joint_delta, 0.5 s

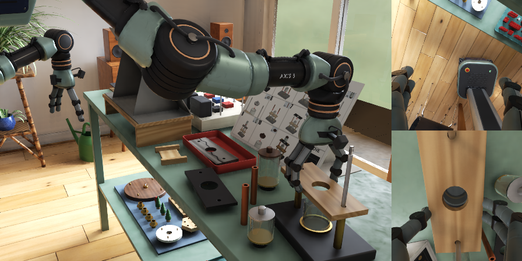R joints 13 48 63 47 -85 -166, 438 -601 124, 0 0 -100, -83 56 0, 73, tips 0 -46 145, 12 44 147, -12 44 146. L joints -4 0 111 0 -106 90, 389 238 114, 0 0 -100, 0 -100 0, 126, tips 0 75 145, 12 -74 147, -12 -74 147. Torso joints 861. Base. Camera -304 -889 525, 72 60 -36, 64 -77 0

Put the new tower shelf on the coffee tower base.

R508491483489508491485t500541489i500466493m500466493 L501499499498500499500 B500500500
